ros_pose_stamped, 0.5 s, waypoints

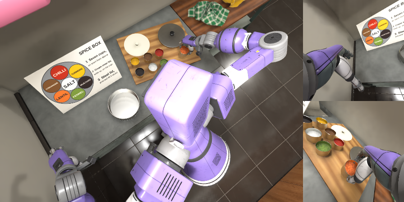R 281 -507 95, 0 1 -100, 99 -17 0, 33, tips 15 14 124, 15 81 125, 6 44 63, -10 43 56. L 391 317 325, 0 0 -100, -100 0 0, 96, tips 15 12 123, 21 -106 124, 4 -106 125, -13 -107 122. Base. Camera 180 131 1060, 9 -24 -97, -84 -54 5
right_pose: {position: {x: 0.2810, y: -0.5069, z: 0.0946}, orientation: {x: -0.765, y: -0.644, z: -0.001, w: 0.002}}
right_gripper: {position: 0.0334}
right_thumb: {thumb_x: 0.0151, thumb_y: 0.0141, thumb_z: 0.1244}
right_index: {index_x: 0.0150, index_y: 0.0805, index_z: 0.1251}
right_middle: {middle_x: 0.0061, middle_y: 0.0445, middle_z: 0.0633}
right_ring: {ring_x: -0.0103, ring_y: 0.0429, ring_z: 0.0559}
left_pose: {position: {x: 0.3909, y: 0.3168, z: 0.3251}, orientation: {x: -0.707, y: 0.707, z: 0.000, w: 0.000}}
left_gripper: {position: 0.0960}
left_thumb: {thumb_x: 0.0150, thumb_y: 0.0120, thumb_z: 0.1231}
left_index: {index_x: 0.0211, index_y: -0.1057, index_z: 0.1242}
left_middle: {middle_x: 0.0040, middle_y: -0.1062, middle_z: 0.1253}
left_ring: {ring_x: -0.0126, ring_y: -0.1069, ring_z: 0.1215}
base: {forward: 0.0000, left: 0.0000, turn_left: 0.000}

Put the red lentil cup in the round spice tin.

right_pose: {position: {x: 0.3144, y: -0.4551, z: 0.1377}, orientation: {x: -0.762, y: -0.647, z: 0.000, w: -0.001}}
right_gripper: {position: 0.0188}
right_thumb: {thumb_x: 0.0156, thumb_y: 0.0260, thumb_z: 0.1232}
right_index: {index_x: 0.0159, index_y: 0.0690, index_z: 0.1241}
right_ring: {ring_x: -0.0103, ring_y: 0.0433, ring_z: 0.0555}
left_pose: {position: {x: 0.3911, y: 0.3170, z: 0.3251}, orientation: {x: -0.707, y: 0.707, z: 0.000, w: 0.000}}
base: {forward: 0.0002, left: 0.0002, turn_left: 0.000}
